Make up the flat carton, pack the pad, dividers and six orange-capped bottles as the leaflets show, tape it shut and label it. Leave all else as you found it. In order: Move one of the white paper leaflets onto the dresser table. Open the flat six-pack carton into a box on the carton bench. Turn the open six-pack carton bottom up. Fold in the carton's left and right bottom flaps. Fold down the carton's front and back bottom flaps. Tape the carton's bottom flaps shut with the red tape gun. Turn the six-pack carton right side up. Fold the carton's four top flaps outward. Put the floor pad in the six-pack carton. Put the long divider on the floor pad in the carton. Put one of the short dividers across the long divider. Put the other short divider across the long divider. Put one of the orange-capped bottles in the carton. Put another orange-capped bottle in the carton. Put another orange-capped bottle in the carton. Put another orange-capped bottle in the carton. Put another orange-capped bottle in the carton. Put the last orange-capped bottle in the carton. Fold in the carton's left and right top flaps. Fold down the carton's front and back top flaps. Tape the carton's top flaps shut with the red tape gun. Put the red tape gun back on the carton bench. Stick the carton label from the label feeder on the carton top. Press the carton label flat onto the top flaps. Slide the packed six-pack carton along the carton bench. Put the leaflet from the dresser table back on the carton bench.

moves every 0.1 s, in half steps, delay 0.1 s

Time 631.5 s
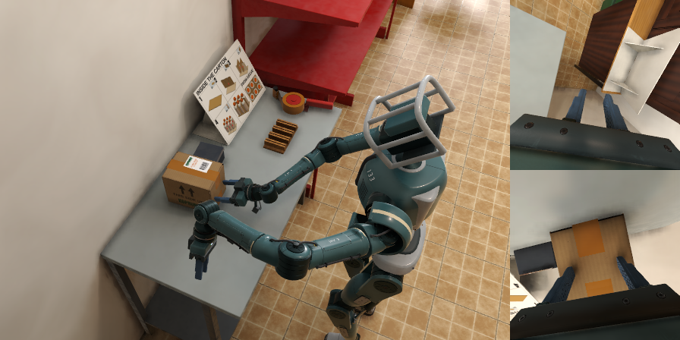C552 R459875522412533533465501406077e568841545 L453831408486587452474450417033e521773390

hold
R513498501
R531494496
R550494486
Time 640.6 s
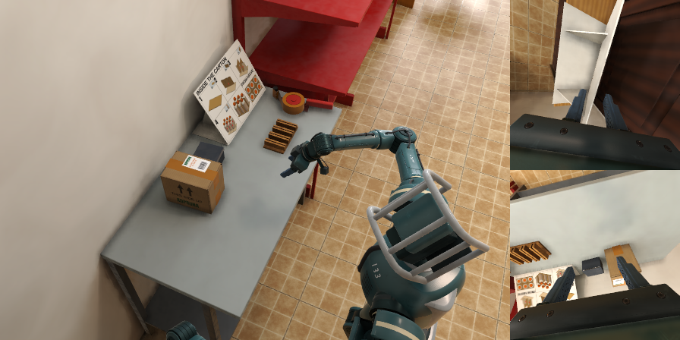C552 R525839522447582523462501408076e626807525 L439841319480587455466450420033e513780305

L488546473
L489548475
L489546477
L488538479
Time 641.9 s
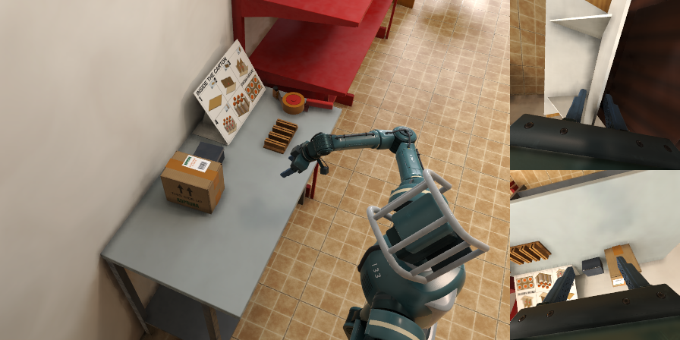C552 R525839522447582523462501408076e626807525 L435857311479587455464451421024e511788304

hold
hold
hold
hold
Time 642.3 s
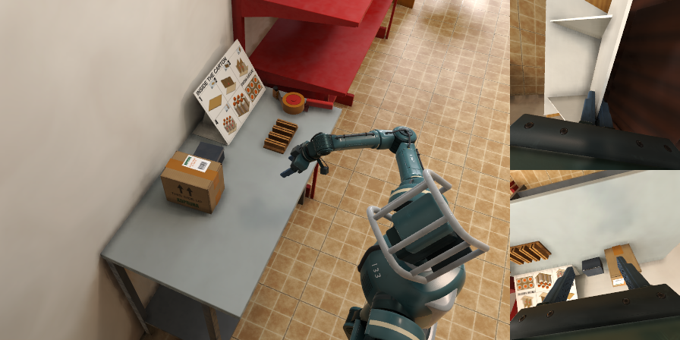C552 R525839522447582523462501408076e626807525 L435857311479587455464450421003e511788304

hold
L498498500
L498494500
L500488502
L502482502
L502480502
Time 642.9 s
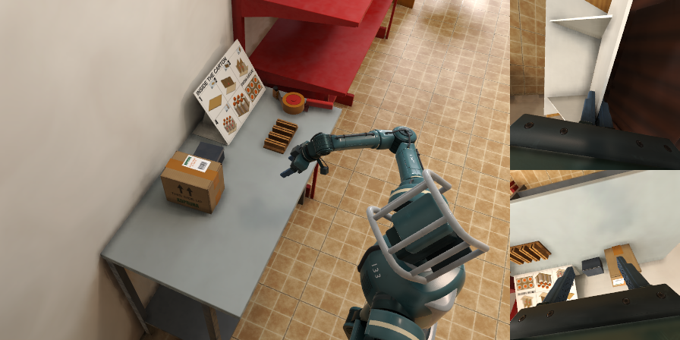C552 R525839522447582523462501408076e626807525 L435856311479587456464451421003e512787304

L502478502500500502500
L499478504
L499480504
L502486502
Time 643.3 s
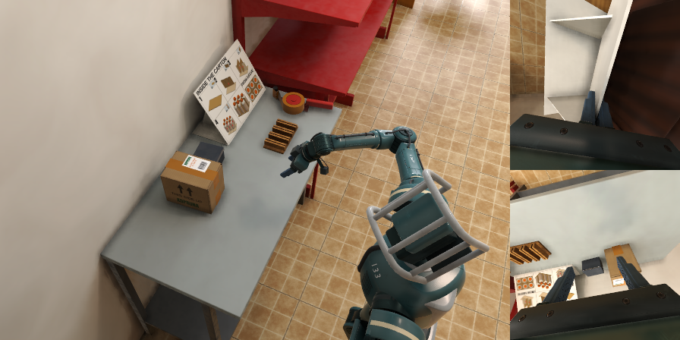C552 R525838522447582523462501408076e626807525 L435852311479587456464451421003e512786303

L502488502
hold
hold
hold
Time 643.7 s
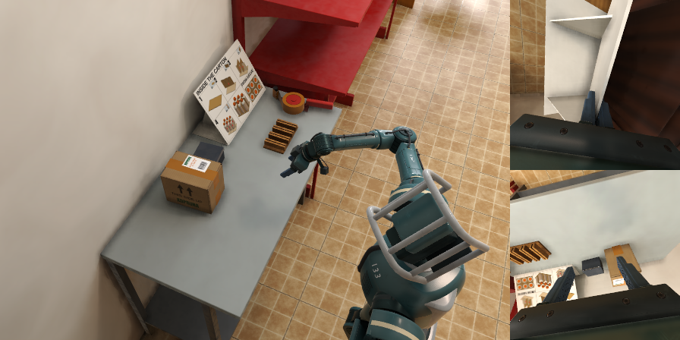C552 R525839522447582523462501408076e626807525 L435850311479587456464451421003e512785303

L504490509
L510482521
L515472534
L520468541500498502500
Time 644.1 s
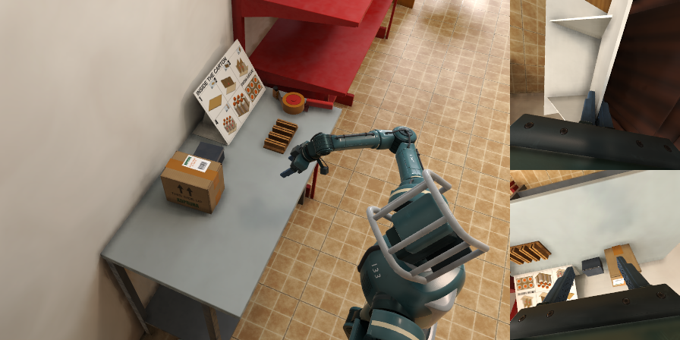C552 R525839522447582523462501408076e626807525 L437847315479587456464451421003e513784303

L529466547500494502500
L538470549498488500500
L544472551498482500500
L546476551500480500500
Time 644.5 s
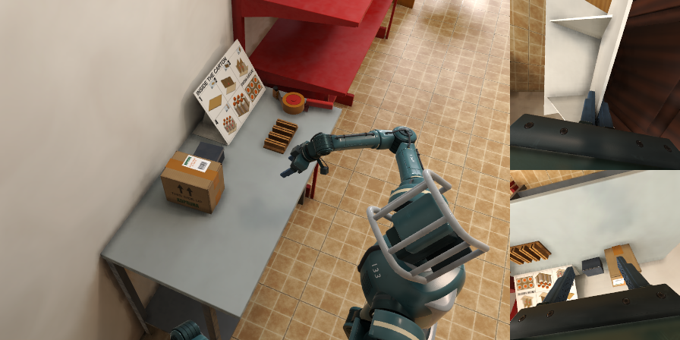C552 R525839522447582523462501408076e626807525 L444841326483587453471450418003e512781305

L544480551500478500500
L544480551500476500500
L544482553500474502500e492482527
L546482553500474502500
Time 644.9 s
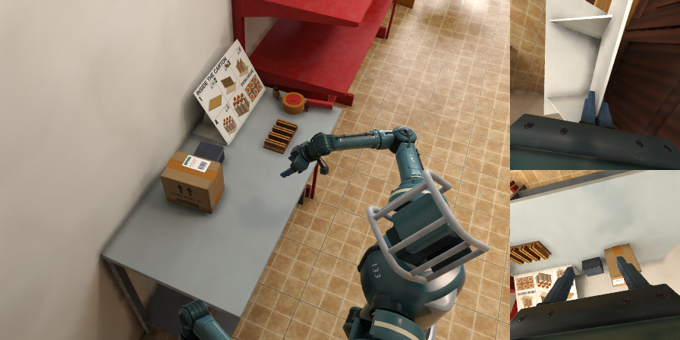C552 R525839522447582523462501408076e626807525 L452837335490587452484451415003e511779308

L545484555500474500500
L543486554500474500500
L541490554498472500500
L541490554498472500500
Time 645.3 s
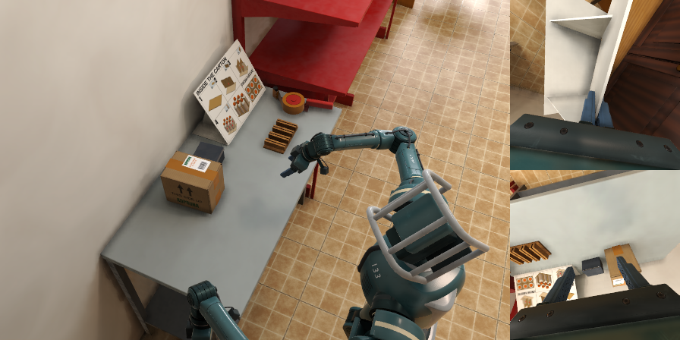C552 R525838522447582523462501408076e626807525 L463834348501587451504451413003e508776316

L540492552500474500500
L538492551500474502500e494484536
L538494551500472500500e497476540
L538494553500472500500
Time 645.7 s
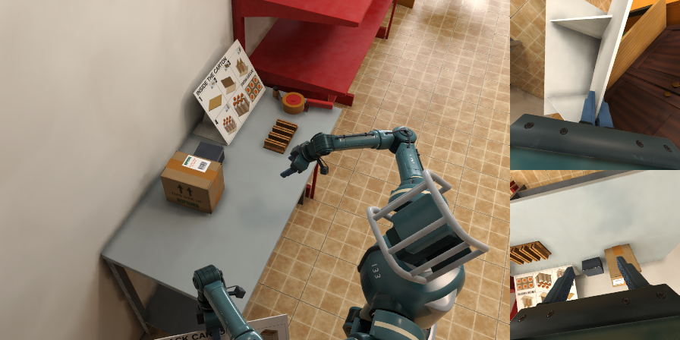C552 R525839522447582523462501408076e626807525 L471833358511587452522451416003e507773324

L537494555498472500500
L535494555498474502500
L535496555500474500500
L537498555500474500500e497496534
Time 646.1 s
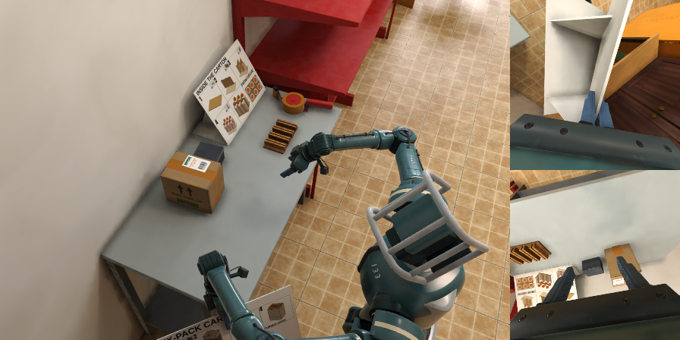C552 R525838522447582523462501408076e626808525 L479832370521587455539451422003e505773331

L537500557500472500500
L534498561498472500500
L533498563500474500500
L533498565500474500500
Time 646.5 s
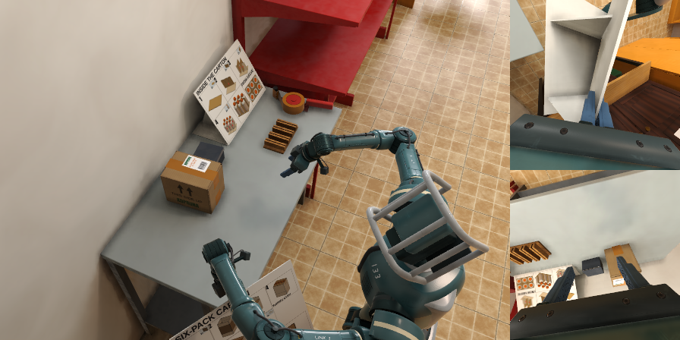C552 R525839522447582523462501408076e626808525 L486832383530587460554450432003e505773339

L535498565500476500500
L535496565498476500500e501496543
L533496565498478500500
L533496565500478500500
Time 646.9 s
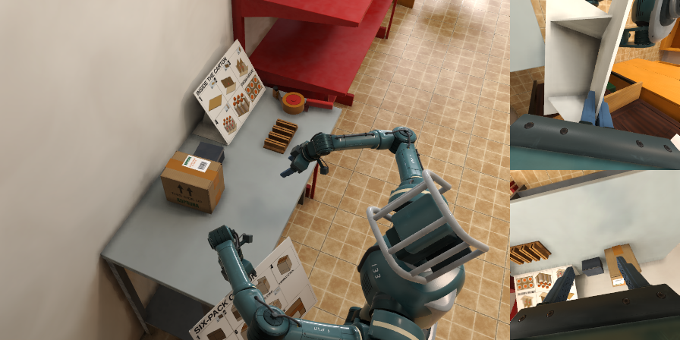C552 R525838522447582523462501408076e626807525 L493832395536587465564450442003e504773345

L535498567500480500500
L531498566500482500500
L531500566500482500500
L529500566500482500500e511500545
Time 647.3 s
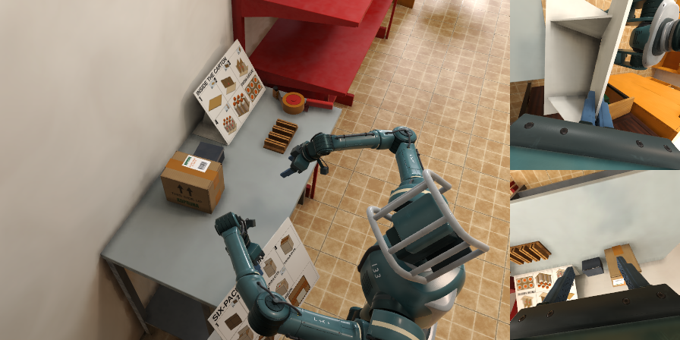C552 R525839522447582523462501408076e626807525 L500832410541587472573451453003e505774357

L527498563500482500500
L525498557500484500500
L521500545500488500500
L514500532500490500500
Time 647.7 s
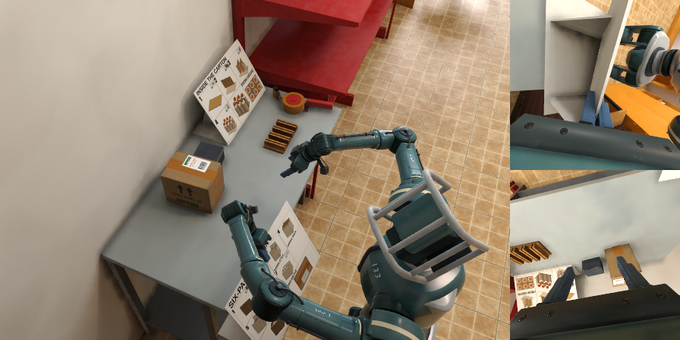C552 R525839522447582523462501408076e626807525 L506832423544587477578451462003e507775365

L507500516
hold
hold
L500498500498500498500
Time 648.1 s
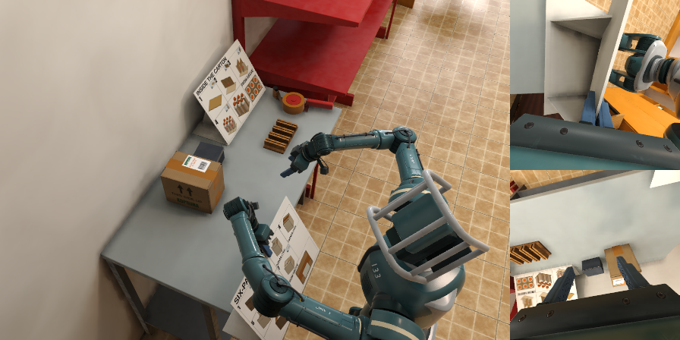C552 R525839522447582523462501408076e626807525 L506832425544587479579451464003e507775366

hold
hold
E498500
E482500
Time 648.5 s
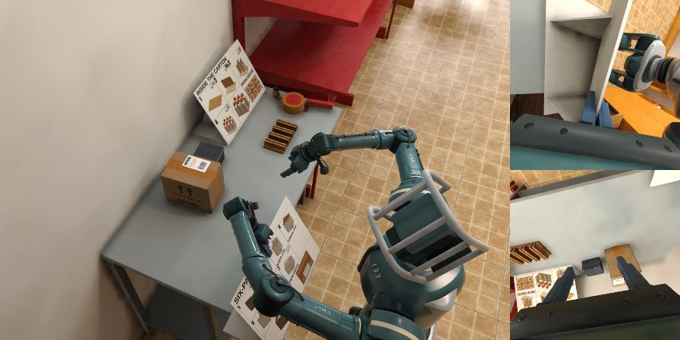C552 R525839522447582523462501408076e626807525 L506832425545587478579450464003e508775367

E452500
E419500
E396500
E390500
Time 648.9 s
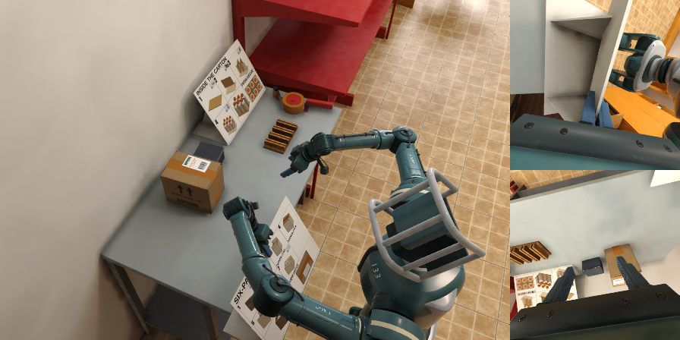C552 R525839522447582523462501408076e626807525 L506832425544587478579451464003e508775367

E405500
E438500
hold
hold
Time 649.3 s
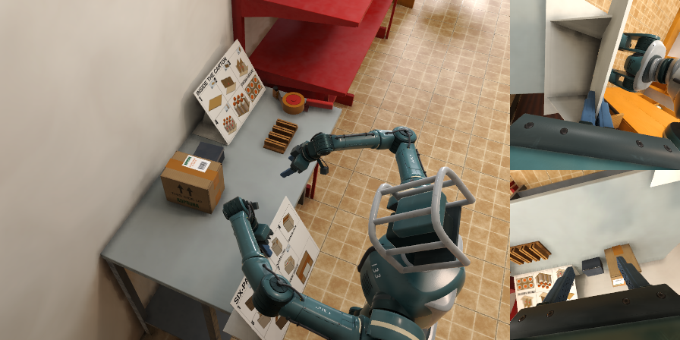C552 R525839522447582523462501408076e626807525 L506832425544587478579451464003e508775367

hold
hold
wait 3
B502498500
B505494500
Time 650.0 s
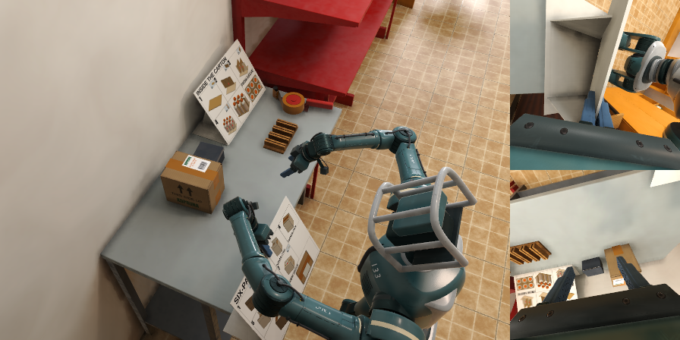C552 R525838523447582523462501408076e626807526 L506832425544587478579451464003e507775367

B510489500
B514484500
B518479500
B521475500
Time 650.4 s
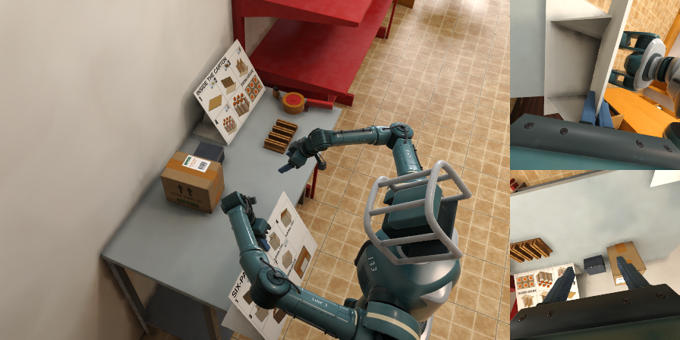C552 R522838530447582523462501408076e623807534 L504832433544587478579451464003e505775375

B524472500
B527470500
B530467499
B532464499
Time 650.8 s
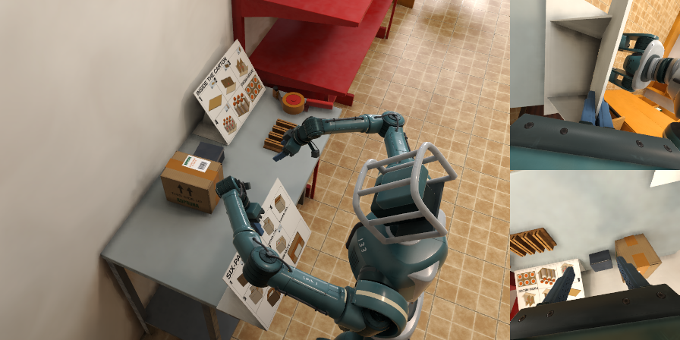C552 R518838544447582523462501408076e619807545 L499832446544587478579451464003e501775386

B532463500
B533462500
B534462500
B534462500
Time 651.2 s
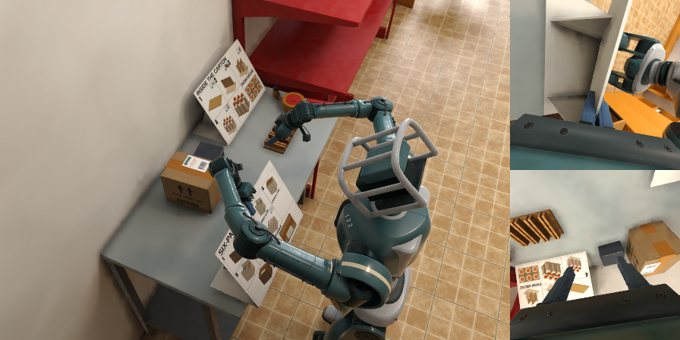C552 R510838567447582523461501408076e611807570 L491832469544587478579451464003e492775412

B532463500
B530464500
B529466500
B527469500
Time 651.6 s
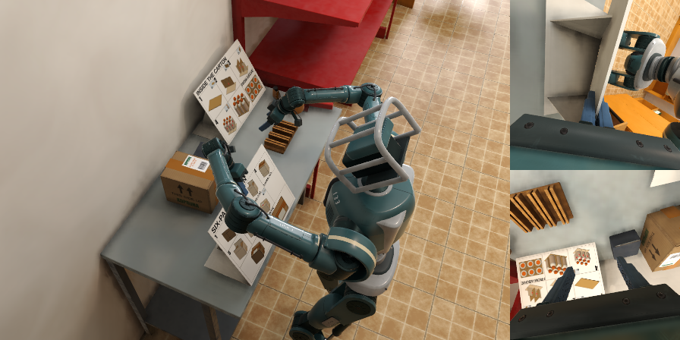C552 R504839586447582523462501408076e605807589 L485832489544587478579451464003e486775431

B525473499
B521477499
B518480500
B513484500
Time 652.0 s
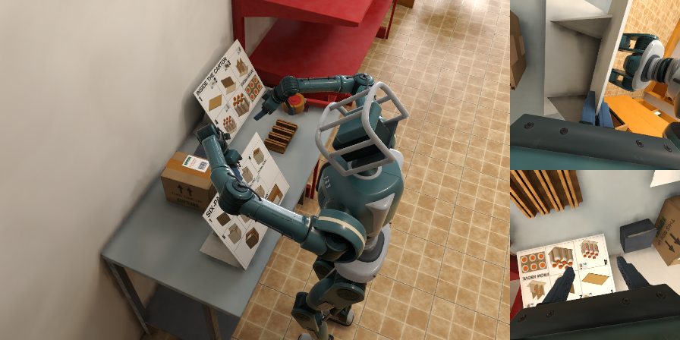C552 R500839599447582523461501408076e601807600 L481832501544587478579450464003e482775442

B509489500
B505494500
hold
hold
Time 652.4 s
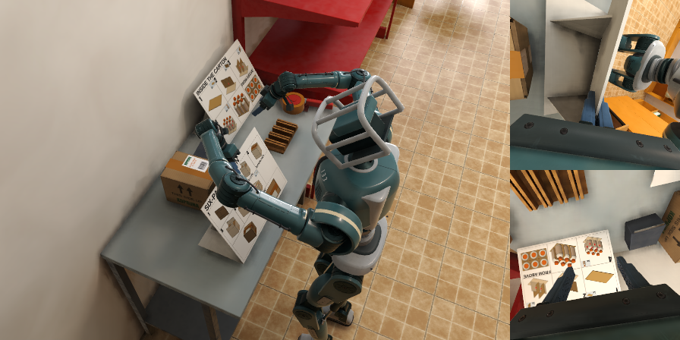C552 R498839604447582523461501408076e599807606 L479832506544587478579451464003e480775448

hold
hold
hold
L500502500
L501506502
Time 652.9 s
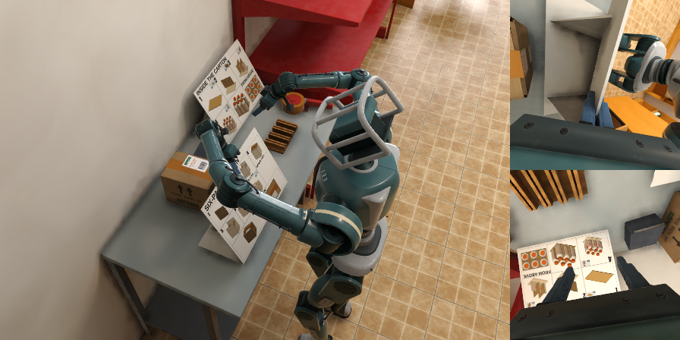C552 R498839603447582523461501408076e599807606 L479832506544587478579451464003e480775448

L501512502
L499514503
L499516503499498498500
L499516503
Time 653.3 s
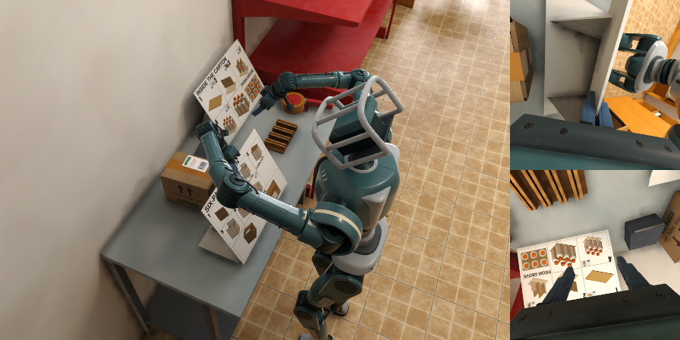C552 R498839603447582523461501408076e599807606 L479835507545587478579450464003e480777449

L498518501500498500500
L498516501
L498512501
L501508502
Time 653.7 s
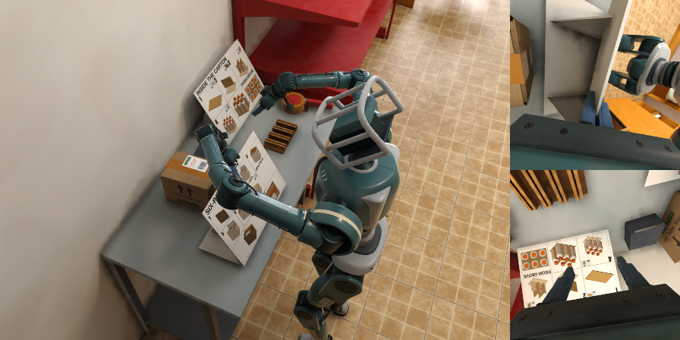C552 R498839603447582523461501408076e599807606 L479839507545587479580451465003e479779449

hold
hold
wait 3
L501498497
hold
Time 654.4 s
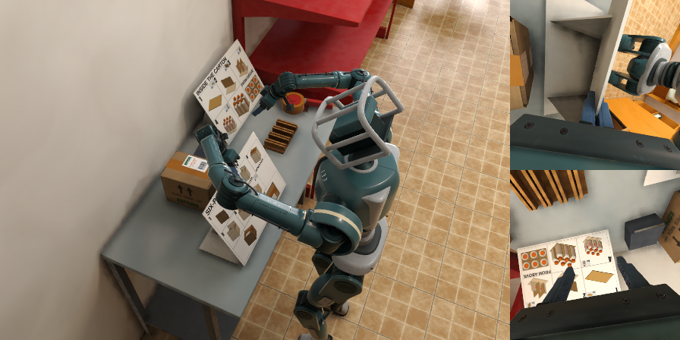C552 R498839603447582523461501408076e599807606 L479839507545587479580451465003e479779449

hold
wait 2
L500500500
L500502500
L500504500
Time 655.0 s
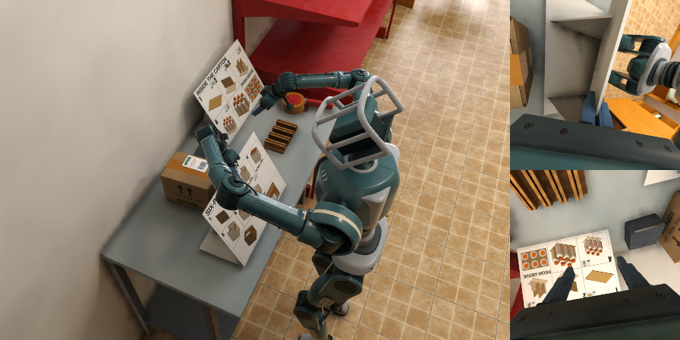C552 R498839603447582523461501408076e599807606 L479840507545587479580451465003e479780449

L500504500
L500504500
L500504500
L500504500
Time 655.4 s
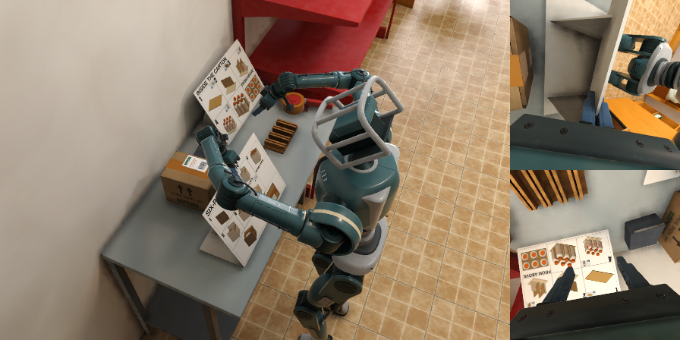C552 R498839603447582523461501408076e599807606 L479841507545587479580451465003e479780449

L500504500
L500504500
L500504500
L500504500
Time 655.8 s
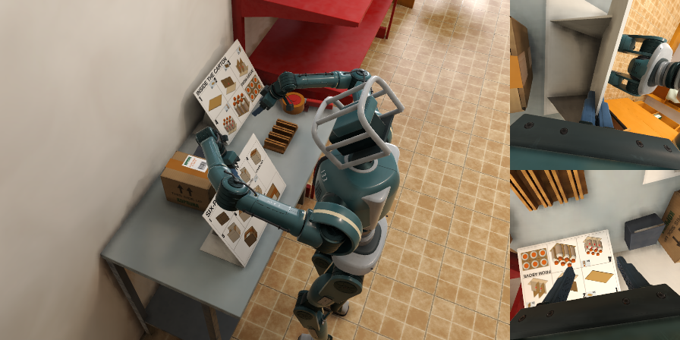C552 R498839603447582523461501408076e599807606 L479842507545587479579450465003e479781449

L500498500
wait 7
L501498497498498501500
hold
L500500500498500501500
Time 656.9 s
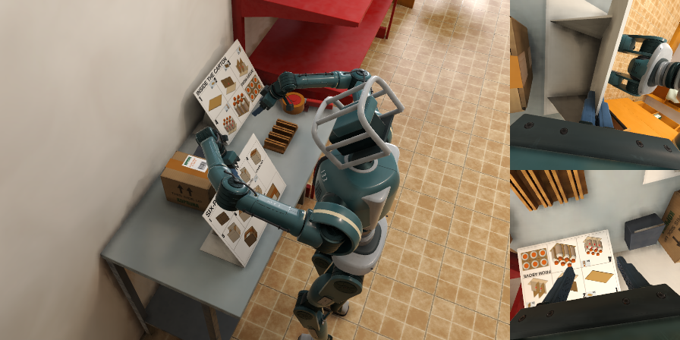C552 R498839603447582523461501408076e599807606 L479842507545587479580450465003e479781448

hold
hold
L500502500
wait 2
L502502499499500503530
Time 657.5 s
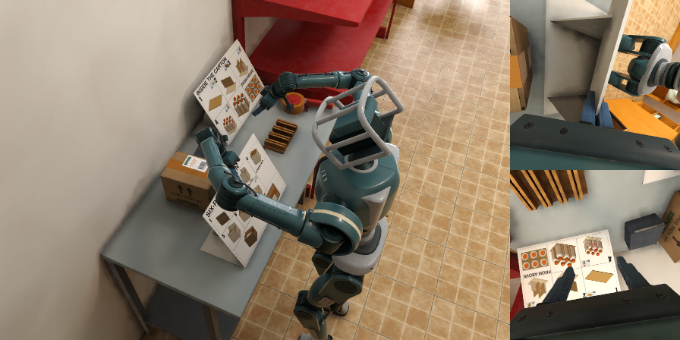C552 R498838603447582523461501408076e599807606 L479842507545587479579450465003e479781449

hold
hold
hold
L500500500500500500500
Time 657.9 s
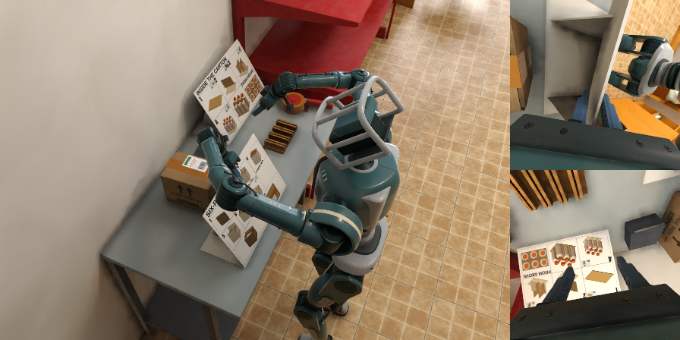C552 R498839603447582523461501408076e599807606 L479842507545587479580451465026e479781449

hold
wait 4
L498500501
hold
hold
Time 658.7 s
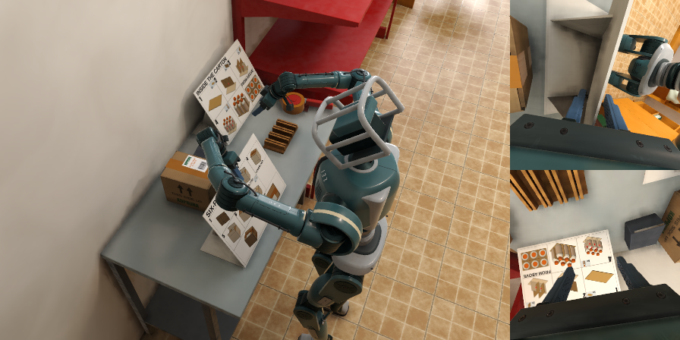C552 R498839603447582523461501408076e599807606 L479842507545587479580451465033e479781449

L496492502500500500504
L491482504
L483468507
L479460507500500500503
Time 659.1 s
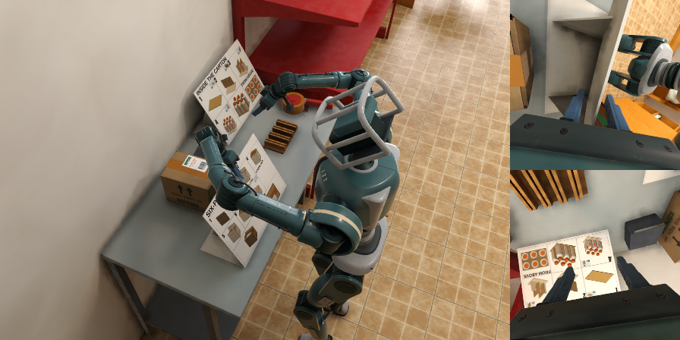C552 R498839603447582523461501408076e599807606 L477840507545587479580451465037e479780450

L476454510
L476456510500500500503
L477456512
L479460511
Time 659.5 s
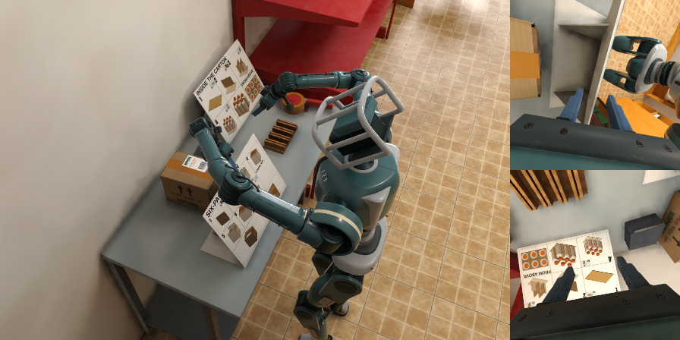C552 R498838603447582523461501408076e599807606 L473831509545587479580451465043e481778453

L482466510
L487478505
L494490502
L498496501500500500504
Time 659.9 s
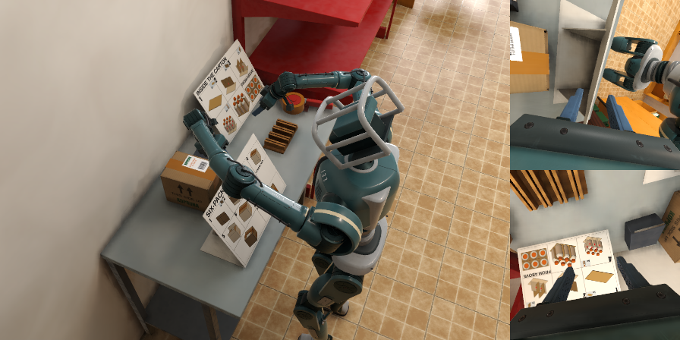C552 R498839604447582523461501408076e599807606 L469824511545587479580451465043e484778458

hold
L500500500
L500502500500500500497
hold
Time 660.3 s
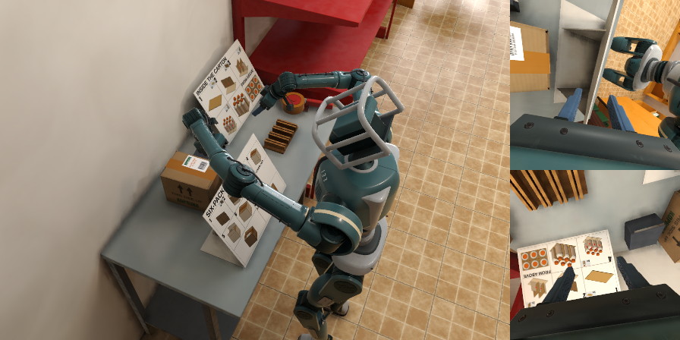C552 R498839603447582523461501408076e599807606 L469824511545587479580451465047e484778459

hold
hold
R500500500500500500533 L499494492497494499504
L498488484497488499510
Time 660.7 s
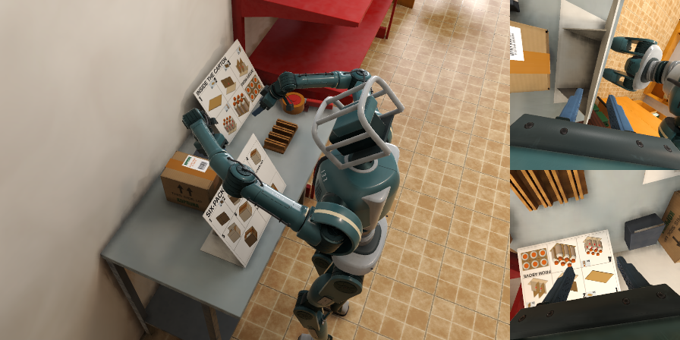C552 R498839604447582523461501408081e599807606 L469823510545587479580450467048e484777458

L493482473497480499500
L488478466496472500507
L486474462496468500500
L487474460496468500508
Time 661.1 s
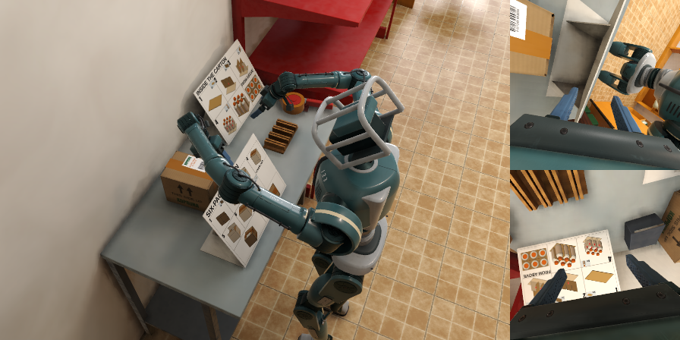C552 R498839603447582523461501408109e599807606 L467819504549586486585449483061e481774449

L490478454496466500500
L491482452495466498506e491476432
L489486448495466498500
L490490446495466498507
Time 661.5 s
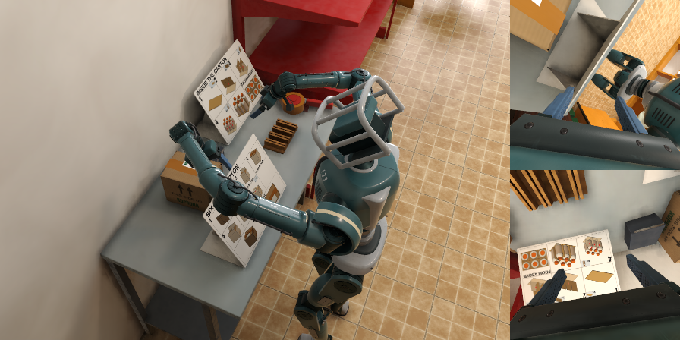C552 R498838603447582523461501408109e599807606 L465815494552586496586449507075e479769434

L489492444496466500500
L489492444496466500506
L489492442495464498500
L489492444495466498507
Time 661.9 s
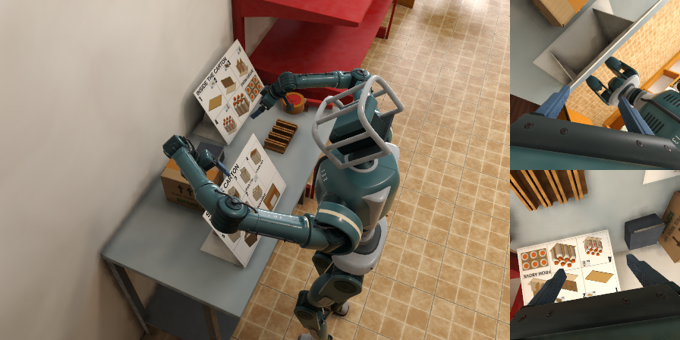C552 R498839603447582523461501408109e599807606 L463813482552585506580449530088e479768418

L489492444495466498500
L492494445496466500507
L491496443496466500500e520492435
L490494441496466500505
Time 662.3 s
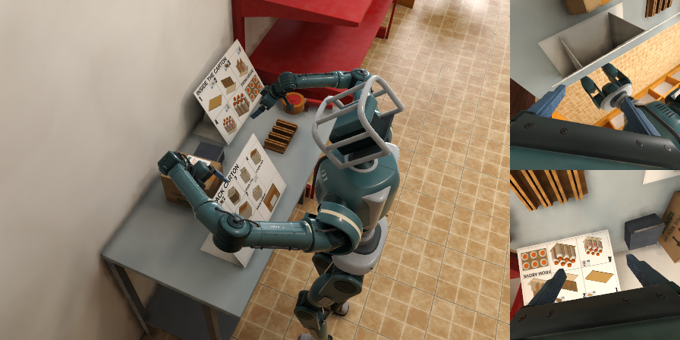C552 R498839603447582523461501408109e599807606 L461812470550585516570450551102e482767403

L489494448495468498500
L490496454495472498503
L491498463496478500500
L493498473497484499500
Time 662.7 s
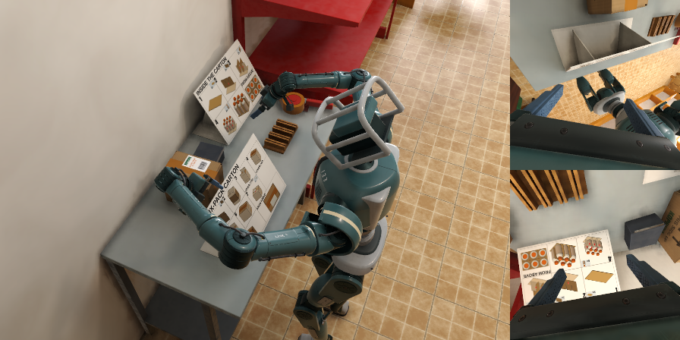C552 R498838603447582523461501408109e599807606 L459811460546585524557451566110e486767393

L496498484497490499500
hold
L500500500
hold
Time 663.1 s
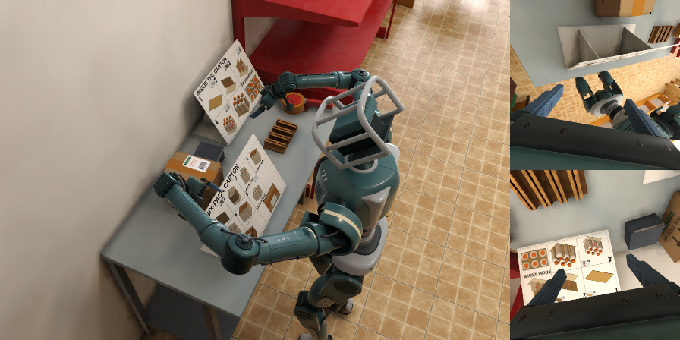C552 R498839604447582523461501408109e599807606 L459811458546585525554451569110e487767391

hold
B493497500
B482493500
B469488500
L509494501501500502500 B458484499
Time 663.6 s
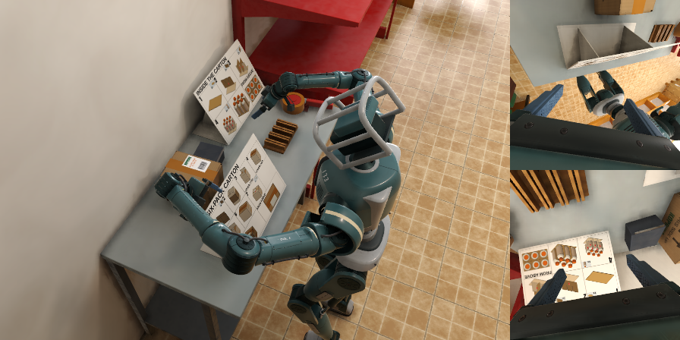C552 R502839603448582523461501408109e606807606 L463811458546585525553451569110e494767391

L504498500 B449480499
B443478499
B441477500
B441477500
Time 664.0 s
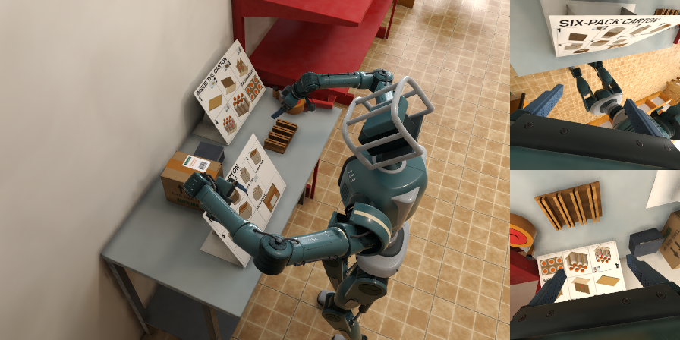C552 R527839603447582523461501408109e631807605 L487811458546586525554451569110e518767391

B445478500
B451481499
B461485499
B472489500
